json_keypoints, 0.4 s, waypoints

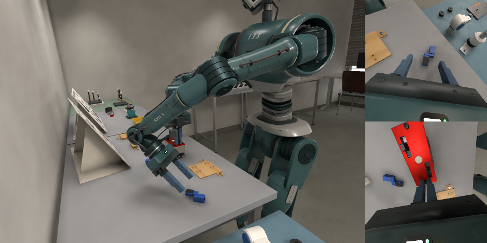R 402 -54 81, 0 0 -100, -99 -12 0, 6. L 448 208 50, -56 42 -71, 60 80 0, 66. Base. Camera 584 782 421, -23 -93 -28, -96 26 -7
{"right": {"points": [401.6, -54.4, 201.3, 415.1, -52.4, 81.4, 389.1, -55.6, 81.3]}, "left": {"points": [515.3, 157.4, 135.7, 473.5, 242.0, 50.1, 422.2, 173.1, 50.1]}, "base": [0.0, 0.0, 0.000]}

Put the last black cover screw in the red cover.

{"right": {"points": [401.6, -54.6, 200.7, 411.6, -53.6, 80.7, 391.7, -55.1, 80.7]}, "left": {"points": [515.1, 157.0, 137.2, 473.4, 241.3, 51.2, 422.1, 172.4, 51.5]}, "base": [0.3, -0.3, 0.000]}
